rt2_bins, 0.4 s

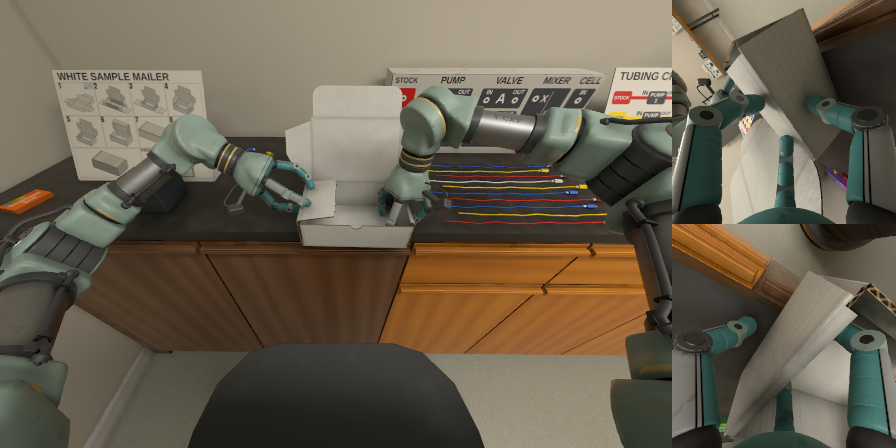R 501 -141 17, 0 6 -100, -1 100 6, 65, tips 0 -41 146, 34 19 146, -36 21 147. L 514 73 77, -3 -84 -54, 2 54 -84, 53, tips 0 36 147, 29 -14 146, -32 -15 146. Base. Head 0 43. Camera 105 1 380, 73 0 -68, 0 -100 0

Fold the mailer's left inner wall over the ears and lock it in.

0 128 128 128 128 128 128 122 128 128 128 130 130 128 128 128 128 128 128 128 128 128 128 161 128 128 128 128 127 129 128 126 128 128 128 128 128 128
